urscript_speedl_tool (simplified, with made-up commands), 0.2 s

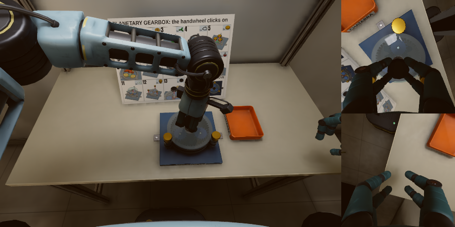R 424 398 184, 0 100 0, -37 0 93, 27, tips 19 -22 131, 19 22 131, -19 22 131, -19 -22 131. L 61 426 263, 0 100 0, -47 0 -88, 22, tips 20 19 130, 19 -20 130, -19 -19 130, -19 20 130. Base. Head -1 56. Camera 536, 0 83 56, 100 0 0

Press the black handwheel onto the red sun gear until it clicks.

right: speedl(in_tool([0.002, -0.001, -0.001, 0.00, 0.00, 0.00]), a=5)
right: rq_move(192)
right: set_thumb([0.000, 0.000, 0.000])
right: set_index([0.000, 0.000, 0.000])
right: set_middle([0.000, 0.000, 0.000])
right: set_ring([0.000, 0.000, 0.000])
left: speedl(in_tool([0.000, 0.001, 0.002, 0.00, 0.00, 0.00]), a=5)
left: rq_move(197)
left: set_thumb([0.003, 0.045, 0.013])
left: set_index([0.000, -0.066, 0.021])
left: set_middle([0.000, -0.068, 0.019])
left: set_ring([0.000, 0.065, 0.021])
set_base([0.000, 0.000, 0.00])
set_head([0.00, 0.00])
